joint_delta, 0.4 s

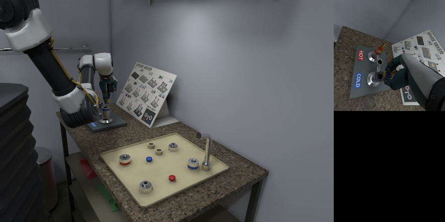R joints 11 20 105 17 -78 7, 496 -334 147, 0 0 -100, 100 -4 0, 19, tips 16 30 124, 24 62 125, 6 65 125, -10 43 56, -22 42 50. Torso joints 460. Base. Camera -626 -467 512, 92 -14 -36, -13 -99 5

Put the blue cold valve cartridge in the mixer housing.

R494487496488509496485t501517494i499492498m500489496r500500500l501500500
